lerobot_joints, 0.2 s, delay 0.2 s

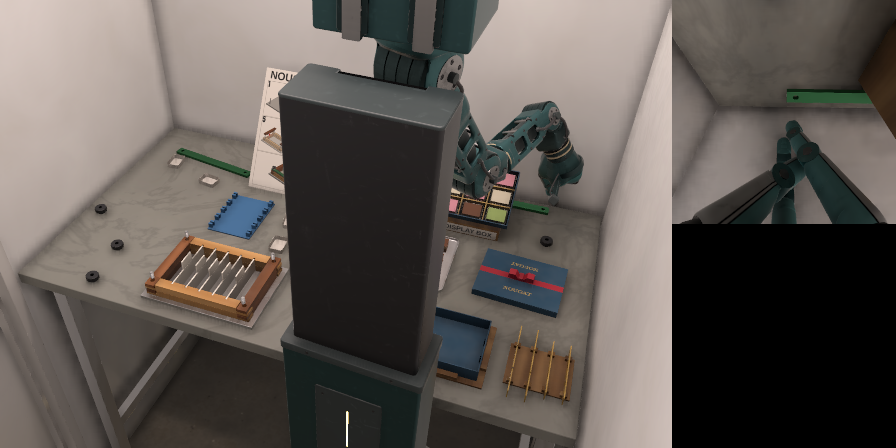R joints 19 29 68 -31 -79 -71, 599 -210 76, 48 1 -88, 40 89 22, 27, tips 0 35 135, 10 6 161, -16 9 162. Torso joints 796. Base. Camera -785 -247 1012, 71 31 -63, 40 -92 0
{"j1.pos": 18.8, "j2.pos": 29.0, "j3.pos": 67.6, "j4.pos": -30.7, "j5.pos": -78.7, "j6.pos": -71.5, "grip.pos": 18, "thumb_x.pos": 0.0, "thumb_y.pos": 35.2, "thumb_z.pos": 135.1, "index_x.pos": 10.1, "index_y.pos": 5.8, "index_z.pos": 160.6, "middle_x.pos": -16.1, "middle_y.pos": 9.3, "middle_z.pos": 161.6, "t1.pos": 796.0, "forward.pos": 0.0, "left.pos": 0.0, "turn_left.pos": 0.0}

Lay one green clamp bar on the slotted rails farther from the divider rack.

{"j1.pos": 18.3, "j2.pos": 28.5, "j3.pos": 61.8, "j4.pos": -31.6, "j5.pos": -73.6, "j6.pos": -67.8, "grip.pos": 18, "thumb_x.pos": 0.0, "thumb_y.pos": 35.3, "thumb_z.pos": 135.3, "index_x.pos": 15.3, "index_y.pos": 8.7, "index_z.pos": 161.6, "middle_x.pos": -15.9, "middle_y.pos": 9.3, "middle_z.pos": 161.6, "t1.pos": 796.0, "forward.pos": -0.1, "left.pos": 0.0, "turn_left.pos": 0.0}
